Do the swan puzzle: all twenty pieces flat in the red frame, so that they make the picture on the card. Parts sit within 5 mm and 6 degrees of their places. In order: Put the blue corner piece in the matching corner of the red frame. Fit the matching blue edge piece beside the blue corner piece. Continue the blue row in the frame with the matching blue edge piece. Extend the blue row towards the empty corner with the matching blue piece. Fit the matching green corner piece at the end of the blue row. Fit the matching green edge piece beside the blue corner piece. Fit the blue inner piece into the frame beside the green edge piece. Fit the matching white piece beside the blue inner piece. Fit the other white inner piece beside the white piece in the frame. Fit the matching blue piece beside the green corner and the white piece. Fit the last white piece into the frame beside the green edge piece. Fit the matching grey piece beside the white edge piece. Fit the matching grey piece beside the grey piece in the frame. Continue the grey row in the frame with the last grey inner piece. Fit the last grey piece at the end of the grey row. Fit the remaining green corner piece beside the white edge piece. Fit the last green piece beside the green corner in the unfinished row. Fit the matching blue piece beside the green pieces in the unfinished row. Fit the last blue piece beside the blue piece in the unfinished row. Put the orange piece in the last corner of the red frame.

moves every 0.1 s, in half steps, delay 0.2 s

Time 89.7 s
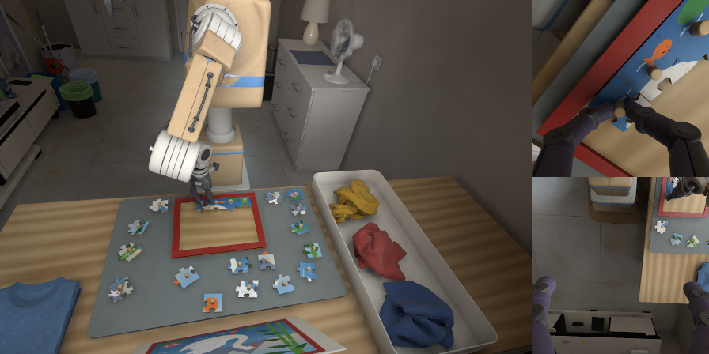C542 R405549467498600500519500402126t500426646i500574647e436490527 L461692418501600501583500444007t500511646i500488646e462595364

L501498501
hold
hold
L499498501
L497500503
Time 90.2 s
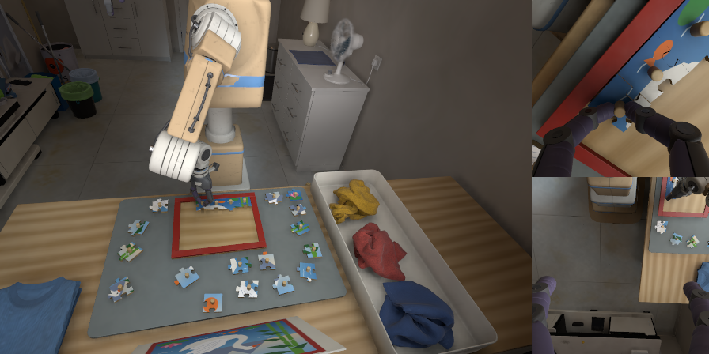C542 R405549467498600500519500402126t500426646i500574647e436490527 L462692418501600501583500444007t500511646i500488646e462595364

L499502501
hold
L501500501
hold
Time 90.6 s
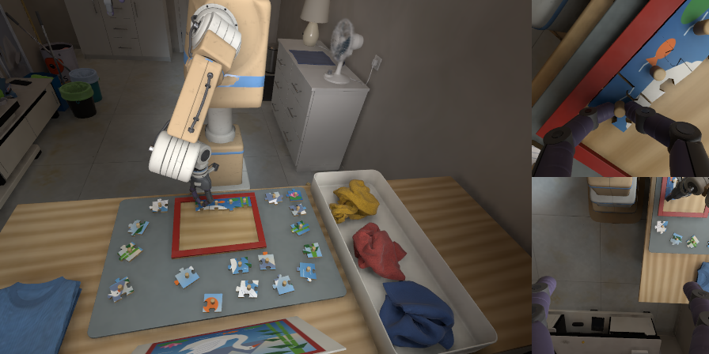C542 R405549467498600500519500402126t500426646i500574647e436490527 L461693418501600501583500445007t500511646i500488646e462595365

hold
hold
Lt500496499i500507498
Lt500499500i500501500
Lt500502500i500498500
